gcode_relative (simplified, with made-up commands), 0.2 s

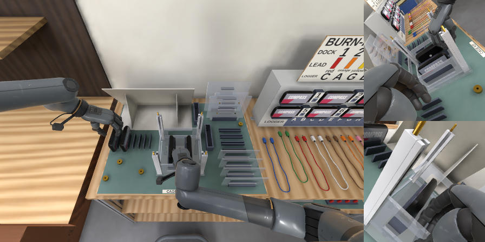R 422 11 99, 4 1 -100, 99 13 4, 16, tips 17 31 124, 25 64 125, 6 63 124, -14 62 120. L 516 285 212, -1 0 -100, -16 99 0, 33, tips 16 -22 124, 26 -72 125, 6 -71 125, -15 -72 121. Base. Head -1 52. Camera 126 -1 775, 62 -1 -78, -1 -100 0

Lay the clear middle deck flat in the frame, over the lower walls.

T1 G91 G1 X0.0 Y0.0 Z0.0 A0.0 B0.0 C0.0 S18.9
T2 G91 G1 X0.0 Y0.0 Z0.0 A0.0 B0.0 C0.0 S33.5
